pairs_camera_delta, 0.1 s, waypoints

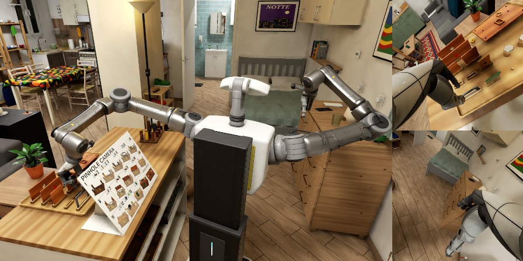R 603 -107 1371, 0 91 42, 44 -38 81, 104, tips 9 -10 133, 25 112 135, 7 113 135, -11 113 131. L -535 248 1104, 25 90 36, 95 -15 -28, 12, tips 15 -31 134, 17 -70 136, 7 -47 80, -11 -43 71. Base. Camera 808, 0 -91 -42

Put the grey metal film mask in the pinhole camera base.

R: position x=+0 y=+0 z=+0 rotation rx=+0.1 ry=+0.0 rz=+0.0 | L: position x=+0 y=+5 z=+3 rotation rx=+0.0 ry=+0.1 rz=+0.2 grip=-1 thumb thumb_x=+0 thumb_y=+0 thumb_z=+0 index index_x=-1 index_y=+0 index_z=+0 middle middle_x=+0 middle_y=+0 middle_z=+0 ring ring_x=+0 ring_y=+0 ring_z=-1 | base forward=+0 left=+0 turn_left=+0.0
